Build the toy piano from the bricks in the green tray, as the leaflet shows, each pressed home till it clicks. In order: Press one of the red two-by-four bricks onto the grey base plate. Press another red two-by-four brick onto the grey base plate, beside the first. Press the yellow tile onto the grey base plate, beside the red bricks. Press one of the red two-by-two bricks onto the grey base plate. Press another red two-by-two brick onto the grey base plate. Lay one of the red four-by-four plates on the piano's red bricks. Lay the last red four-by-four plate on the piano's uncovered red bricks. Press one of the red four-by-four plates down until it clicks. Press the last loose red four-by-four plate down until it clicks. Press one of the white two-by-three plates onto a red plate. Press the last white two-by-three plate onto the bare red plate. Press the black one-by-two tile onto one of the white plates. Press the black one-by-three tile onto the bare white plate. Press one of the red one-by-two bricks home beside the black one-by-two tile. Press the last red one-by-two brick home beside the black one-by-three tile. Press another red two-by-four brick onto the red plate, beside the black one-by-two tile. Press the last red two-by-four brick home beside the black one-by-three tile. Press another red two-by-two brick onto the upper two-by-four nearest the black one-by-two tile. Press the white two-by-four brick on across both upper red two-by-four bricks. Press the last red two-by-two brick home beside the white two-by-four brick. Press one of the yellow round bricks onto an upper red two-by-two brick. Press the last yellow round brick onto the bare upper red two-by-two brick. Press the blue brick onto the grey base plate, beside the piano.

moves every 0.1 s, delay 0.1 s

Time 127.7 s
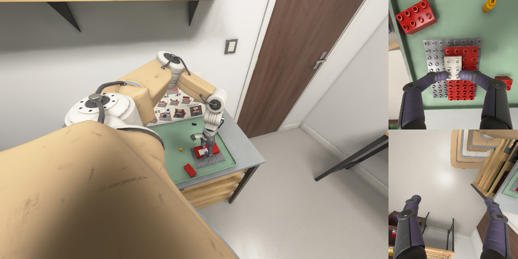C545 R585543223500600500446500584126t500426646i500574647e585475168 L514636348491600497469500595018t500518630i500484631e478537361 E558546

Lt500499500i500502499
L500498499t500501500i500501500
Lt500502500i500498500
L499497499t500504500i500496500
L499495499t500503500
L499494499i500496500
L498494498502500495500i500498500
L497494497503500491500
L497495497502500493500
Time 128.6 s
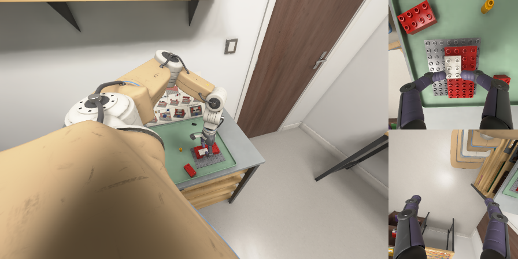C545 R584543223500600500446500584126t500426646i500574647e585475168 L514635348496600499469500595026t500521630i500479631e472536362 E558546

hold
hold
hold
L498498498t500494500i500505500
L496498498
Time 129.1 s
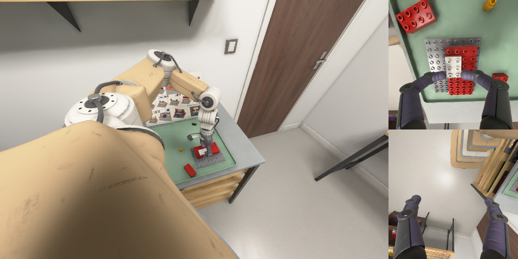C545 R585543223500600500446500584126t500426646i500574647e585475168 L514634348500600500469500595025t500521630i500479631e470536362 E558546

L496499498i500505500
L498501499t500497500i500505500
L500501499i500505500
L500501499t500498500i500505500
L499502499t500497500i500504500
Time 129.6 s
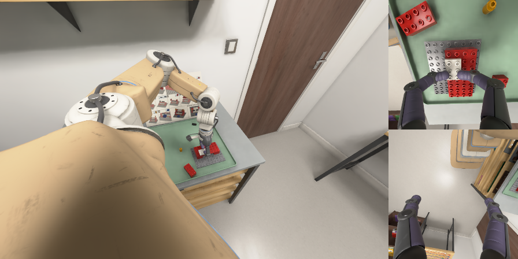C545 R585543223500600500446500584126t500426646i500574647e585475168 L513635348500600500469500595010t500514630i500488631e470537362 E558546

L499504499t500496500i500503500
L500505498t500499500i500501500
L499508498t500499499i500504498
L499509499t500497498i500509496
L499509499t500494497i500512494
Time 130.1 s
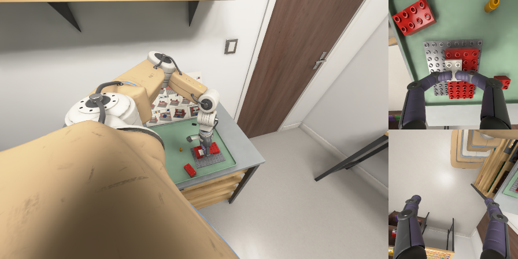C545 R585543223500600500446500584126t500426646i500574647e586475169 L513637348500600500469500595002t500511627i500492628e471538362 E558546

L499507499i500509496
Lt500497501i500506499
Li500505500
Lt500498502i500504500
L499504498i500504500
L499497498t500500503i500501502
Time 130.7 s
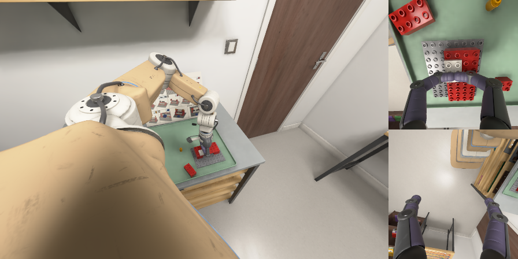C545 R585543224500600500446500584126t500426646i500574647e586475169 L513638348500600500469500595000t500509625i500497625e471539362 E558546

L498488498500500500500t500502504i500495504
L498479499t500504504i500492504
L499475498t500504502i500492502
L500482498i500494502
hold
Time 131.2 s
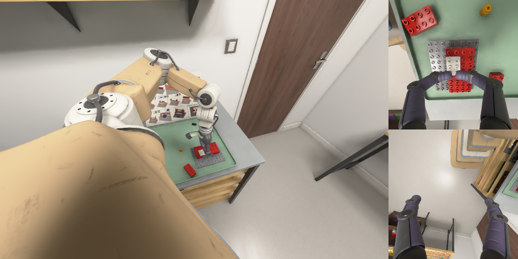C545 R585543223500600500446500584126t500426646i500574647e586475168 L513629348500600500469500595008t500513630i500488630e468535362 E558546

hold
hold
L486499505500497500500t500505500i500494500e488496501
L471499512500494500500t500517500i500483500
L459499518500491500500t500521506i500472513
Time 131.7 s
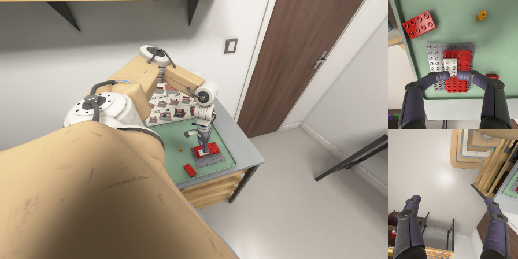C545 R584542223500600500446500584126t500426646i500574647e585475168 L505629351500600500463500593028t500523630i500479631e462533362 E558546

L451500521500489500500t500525514i500472515
L448500523500488500500t500522515
L448500523501488500500i500488505
L448500523501488501500
L447501523500488501500
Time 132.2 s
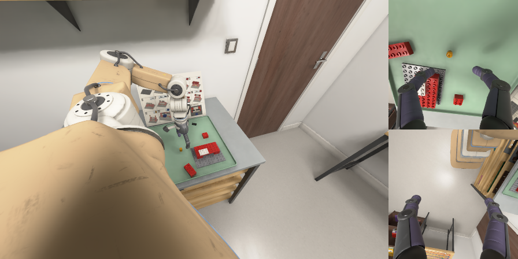C545 R585542223500600500446500584126t500426646i500574647e586475168 L479630363500600500445500584080t500549646i500452646e433535354 E558546

L448501523500488501500
L447501524501488501500
L448501523501488500500
L448500523501488500500
L447501523501488501500
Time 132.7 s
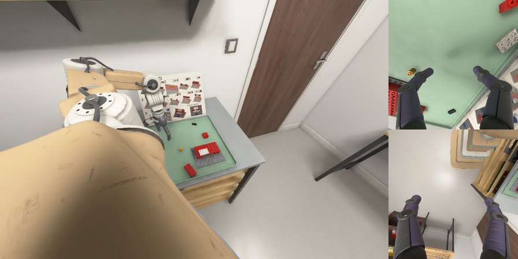C545 R585542223500600500446500584126t500426646i500574647e586475168 L451631376501600499428501569081t500549646i500451646e417536343 E558546

L448501523501488501500e492501493
L448501523501488501500e496502497
L447502524501488501500e502500503
L448503523501489501500e508500507
L450503522500489501500e517502515
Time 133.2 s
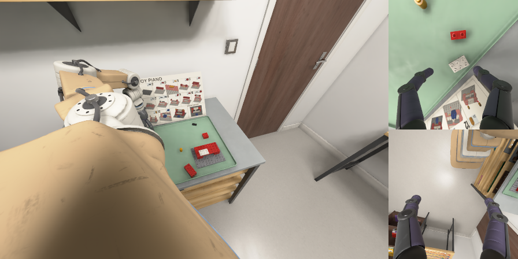C545 R585543223500600500446500584126t500426646i500574647e587476168 L419634390501600499413501550081t500549646i500451646e416537342 E558546

L458503519501488501500
L468503515501488501500
L478502510501491501500
L487501506501495501500
L494500502
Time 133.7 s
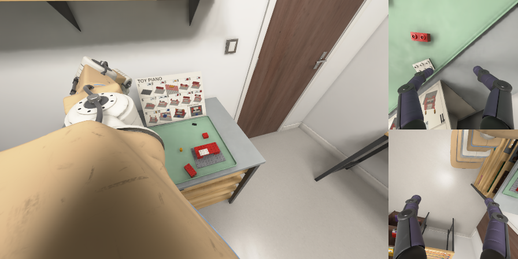C545 R585543223500600500446500584126t500426646i500574647e586475168 L406636396500600499407500536081t500549646i500451646e424538349 E558546

L499499499501499500500
hold
L500498498
L500499498
L500504499
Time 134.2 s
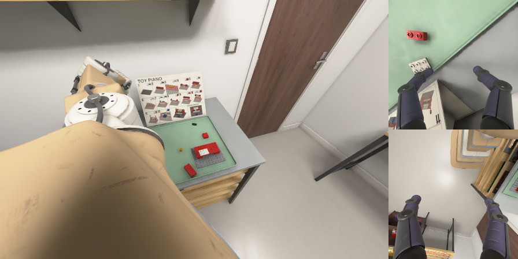C545 R585543223500600500446500584126t500426646i500574647e586475168 L406636396500600500406500535081t500549646i500451646e424539349 E558546

L500510499500500501500
L500512498
L501511498
L500507497
L500503497
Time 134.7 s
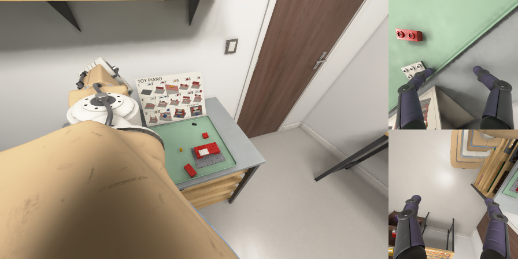C545 R585543223500600500446500584126t500426646i500574647e586475168 L406643396499600499406499535082t500549646i500451646e427539351 E558546

hold
hold
Li500500501
hold
L500498499
L500494499
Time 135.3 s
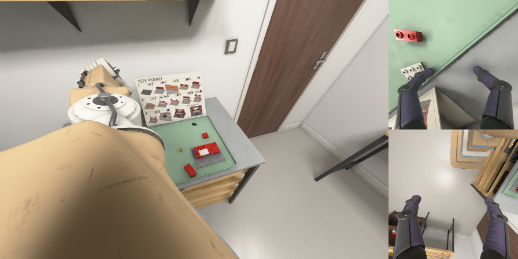C545 R585543223500600500446500584126t500426646i500574647e586475168 L406642396500600500406500535081t500549646i500451647e427540351 E558546

L500488499501500500500
L500481499
L500478498
L501484497
hold
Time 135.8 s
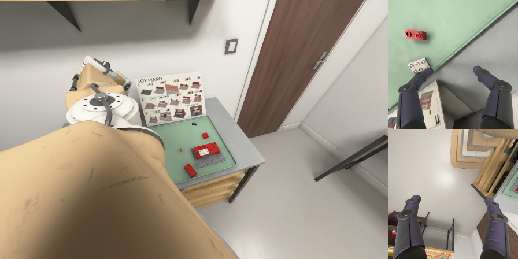C545 R585543223500600500446500584126t500426646i500574647e586475168 L406635396500600501406500534081t500549646i500451647e424537349 E558546

hold
hold
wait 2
L500497498
hold
hold
